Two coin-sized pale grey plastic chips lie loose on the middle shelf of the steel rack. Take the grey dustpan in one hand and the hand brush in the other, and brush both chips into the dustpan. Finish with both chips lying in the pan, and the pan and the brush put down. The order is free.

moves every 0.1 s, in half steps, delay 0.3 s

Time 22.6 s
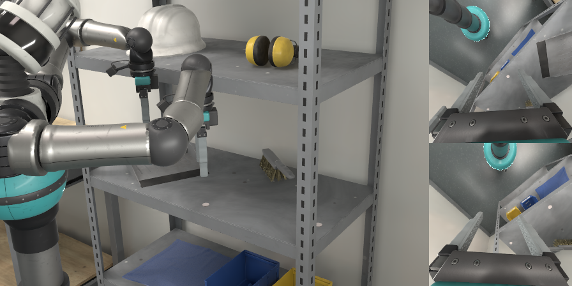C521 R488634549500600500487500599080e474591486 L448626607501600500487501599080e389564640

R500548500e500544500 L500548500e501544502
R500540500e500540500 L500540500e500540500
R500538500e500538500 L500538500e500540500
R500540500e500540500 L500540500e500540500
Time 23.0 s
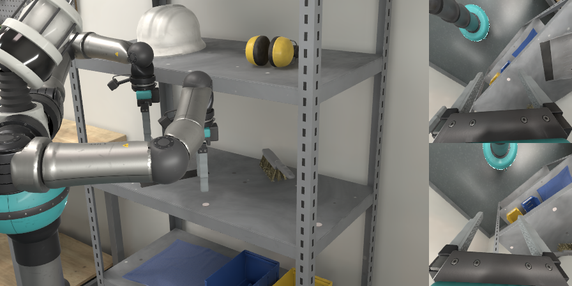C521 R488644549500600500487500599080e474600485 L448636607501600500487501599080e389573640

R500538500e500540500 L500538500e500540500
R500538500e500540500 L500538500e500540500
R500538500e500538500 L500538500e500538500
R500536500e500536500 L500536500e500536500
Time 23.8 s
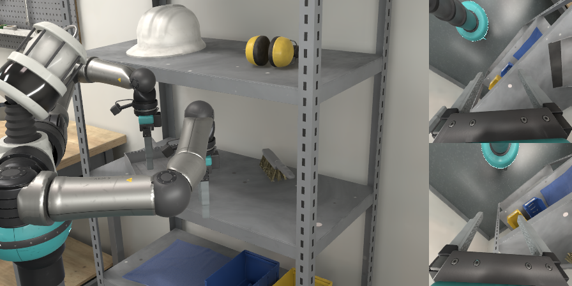C521 R488661549500600500487500599080e474618485 L448653607501600500487501599080e389590640

R500542500e500542500 L500542500e500542500
R500542500e500542500 L500542500e500542500
R500540500e500540500 L500540500e500540500
R500534500e500536500 L500532500e499536498
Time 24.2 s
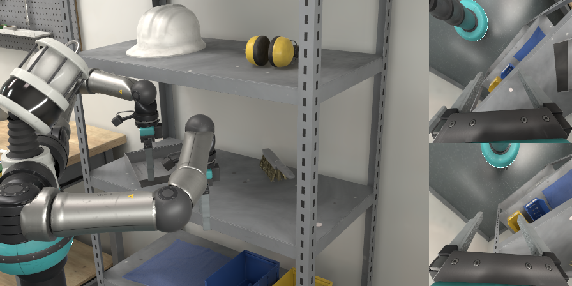C521 R488669549500600500487500599080e474626485 L448661607501600500487501599080e389599640

R500524500e500530503 L500524500e499532498
R500512500 L500512500
hold
hold
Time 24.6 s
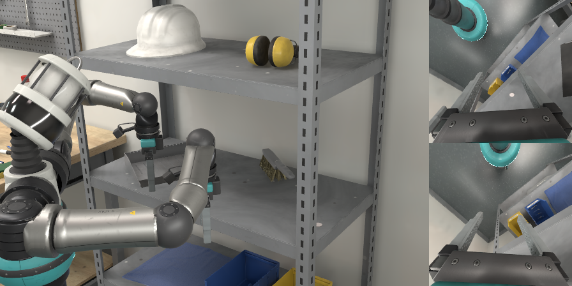C521 R488678549500600500488500599080e474635485 L448670607501600499487501599080e389607640

hold
hold
L501502502
L514504507498494494500
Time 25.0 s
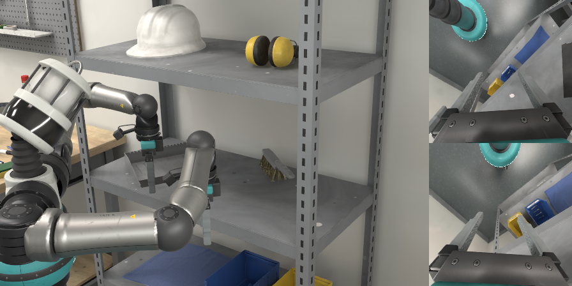C521 R488678549500600500487500599080e474637486 L448670607501600500487501599080e389609640

Re502490499 L530508514497486487500
L551516528494474477500
Re500486497 L573520538490464466500
L587522545490458459500
Re500486497 L595522549490454456496e500606516
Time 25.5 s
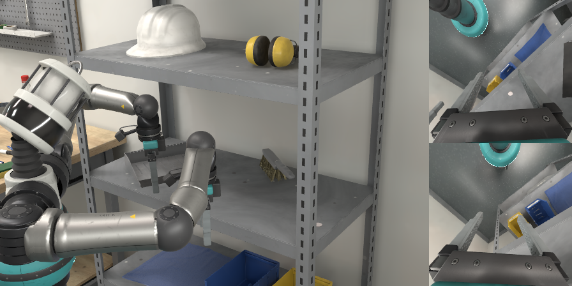C521 R488679549500600500487500599080e474636485 L451671609506600498482503598080e388612641

R500502500 L598518549484454456500
Re499482496 L599512551480456457489
L600500549477460457500
L601492547474462456492e513566494
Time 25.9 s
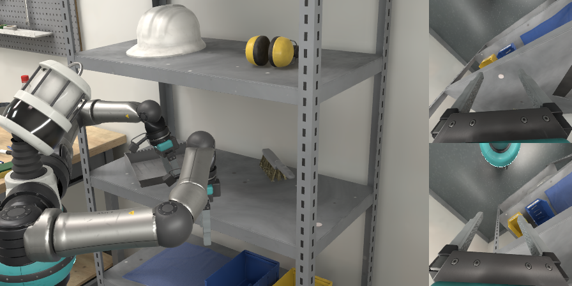C521 R488679549500600500487500599080e474633485 L467675617530595496460517590080e387629644

R500500500 L602490545470462455500e525592487
L604490544467464454495e533592480
L601492541466468456500
L599498535463472455500
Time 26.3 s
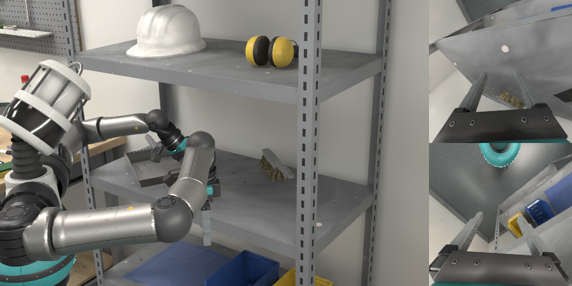C521 R488679549500600500487500599080e474631484 L491676628563577495444550566059e389645644

L599506530459476453500
L596510525456478453500
L590512522457482458500
L581512519460484461500
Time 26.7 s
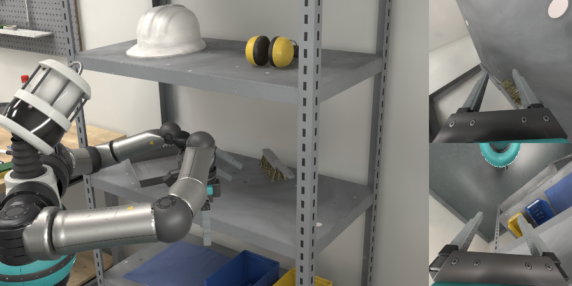C521 R488679549500600500488500599080e474631484 L513674637586552495453581534054e397664639

L560508516472486469500
L537504511483490480500
L518500506491496489500
hold
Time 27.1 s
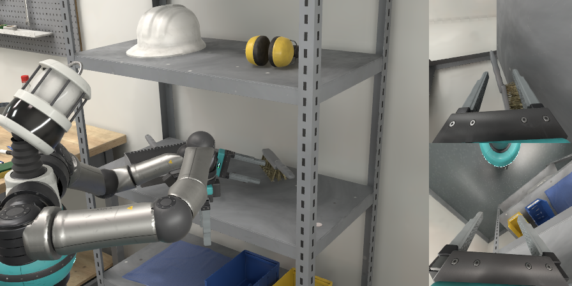C521 R488679549500600500487500599080e474631484 L533676642598521496479598500054e410678628

hold
hold
L498496501500496500500
L498490501502494499500
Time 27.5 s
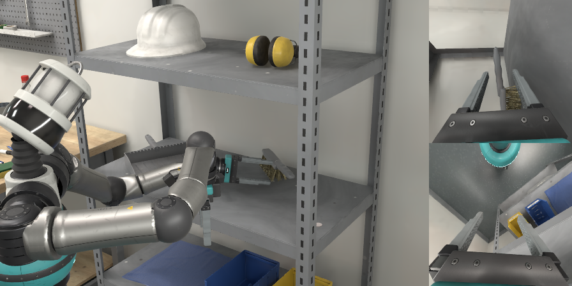C521 R488679549500600500487500599080e474631484 L538677643599511498488599491054e415680623

L498488501502494499500
L501490502500494497500
L506496501
L513500500
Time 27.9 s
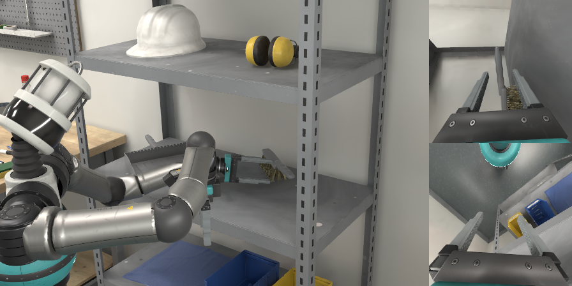C521 R488679549500600500487500599080e474631484 L538676643599511500489599491054e414681624

L524504501
L533506502
L540508501
L544510500
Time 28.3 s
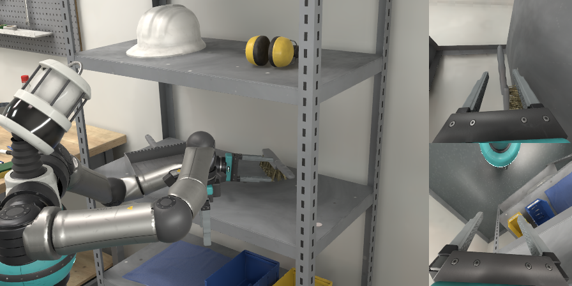C521 R488679549500600500487500599080e474631484 L539674644599510503491599491054e415681623

L543510501
L538506502
L527504501
L516504500
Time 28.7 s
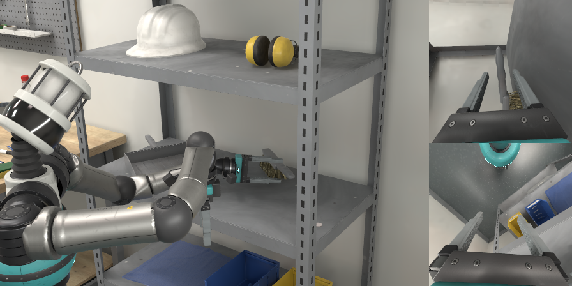C521 R488679549500600500487500599080e474631484 L547676644599510503491599491054e424678620

L507502499
L503500500
hold
L498500501500500500460
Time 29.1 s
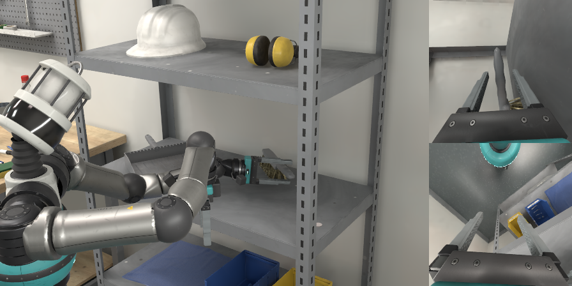C521 R488679549500600500487500599080e474631484 L554677644599510503491599491054e431675617

L498500501500500500460
L500500500500500500460
L500500500500500500460
hold
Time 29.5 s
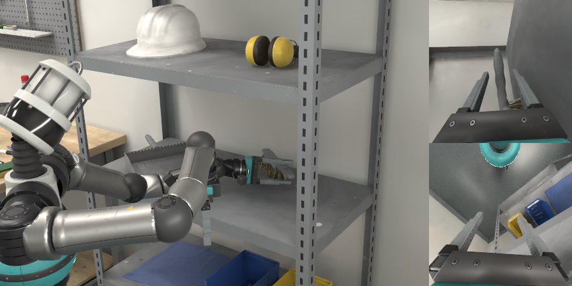C521 R488679549500600500487500599080e474631484 L554677644599510503491599491050e432675616

hold
hold
hold
L499490498
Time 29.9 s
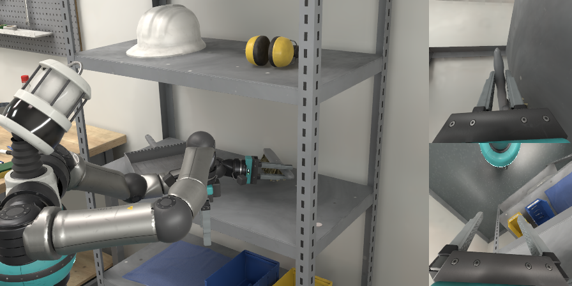C521 R488679549500600500487500599080e474631484 L554677644599510503491599491022e432675616

L494480492502504499500
L481472471502512499500
L468472449503522500500
L456480430503530497500
L445490418502536496500e454526510
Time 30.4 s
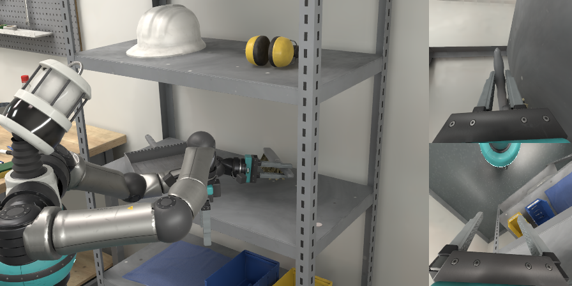C521 R488679549500600500487500599080e474631484 L553675643600509502491599490021e431675617

L441496409502540499500e457526504
L439496407502542499500
L438496409500544497500
L436496410499544496500
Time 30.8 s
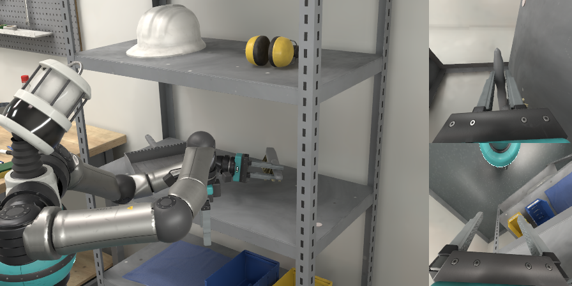C521 R488679549500600500487500599080e474631484 L544672629598509482490599493021e421679621

L439498416501542494500
L443502425502538496500
L460512445500530497500
L476520468500518497500
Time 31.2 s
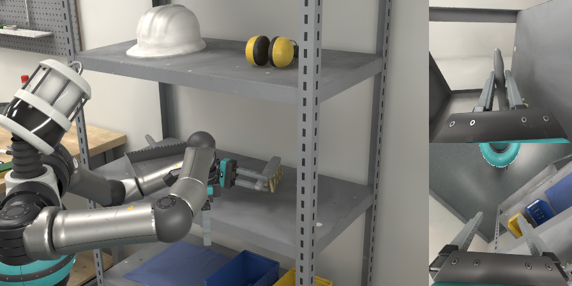C521 R488679549500600500487500599080e474631484 L530672610587508452488599495021e414683622

L490520485502508499500
L496514495
L500508500
hold
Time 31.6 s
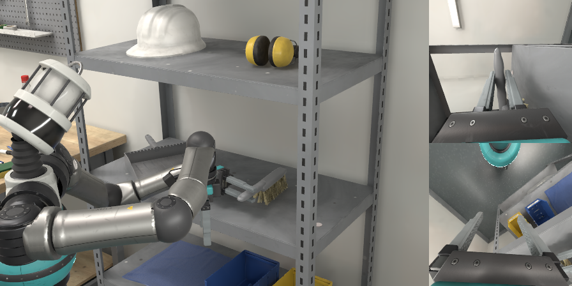C521 R488679549500600500487500599080e474631484 L521675597575507434489599498021e412685620

hold
hold
L500500500499500498533
hold
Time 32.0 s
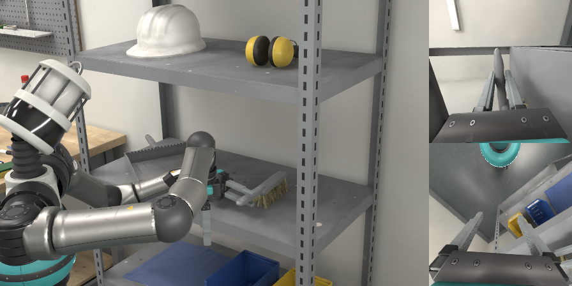C521 R488679549500600500487500599080e474631484 L521677597574507434489599499021e412686620

hold
hold
hold
hold
L495500504
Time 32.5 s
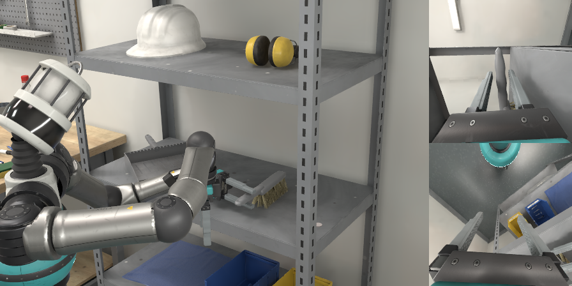C521 R488679549500600500487500599080e474631484 L521677597574506434490599498040e412686620

L489500509
L478498518
L467496530
L458496537
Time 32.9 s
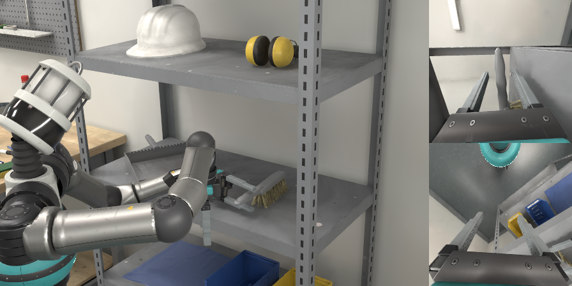C521 R488679549500600500487500599080e474631484 L521677597574506434490599498054e412686620

L457496538
L463496533
L474496522
L486498511
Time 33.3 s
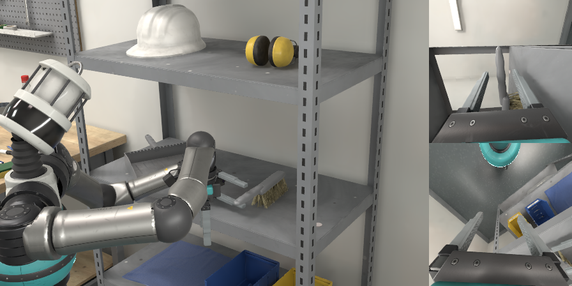C521 R488679549500600500487500599080e474631484 L514676603575506434490599498054e406685622

hold
hold
L500500500
hold
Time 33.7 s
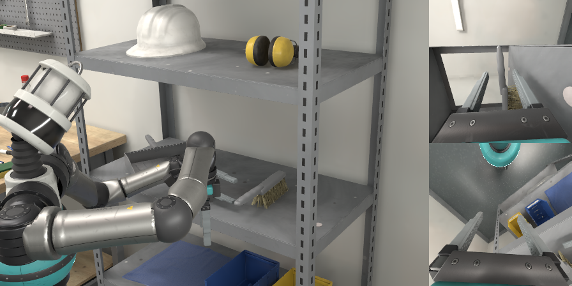C521 R488679549500600500487500599080e474631484 L508676608575506434490599498054e401685625

R501498502500502500500 L498500504498498504500
R504496505503508500500 L496496508495492512500
R507492512506516498500 L492492519488484526500
R511486517509522498500 L486488530481476539500
R515482521510528497500 L481484539475468549500
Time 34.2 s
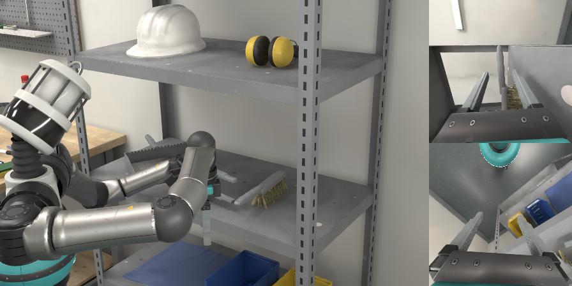C521 R488679549500600500488500599080e474631484 L508676609575507434489599497054e401684625

R516482523510532497500 L480482542472464554500
R518480524512532498500 L477480542470464555500
R518480524513532497500 L476482540470464555500
R519480523513532497500 L475482539470464555500
